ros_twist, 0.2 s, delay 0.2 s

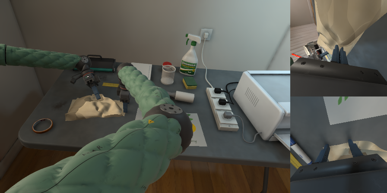R 802 290 13, 0 0 -100, -71 -70 0, 60. L 714 417 34, -10 -80 -59, 46 49 -74, 2. Camera 348 -307 685, 55 55 -63, 74 -67 6

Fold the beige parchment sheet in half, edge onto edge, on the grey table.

right_twist: {linear: {x: 0.000, y: 0.001, z: 0.000}, angular: {x: 0.00, y: 0.00, z: 0.00}}
right_gripper: {position: 0.060}
left_twist: {linear: {x: 0.001, y: -0.001, z: -0.028}, angular: {x: 0.04, y: -0.06, z: -0.02}}
left_gripper: {position: 0.000}
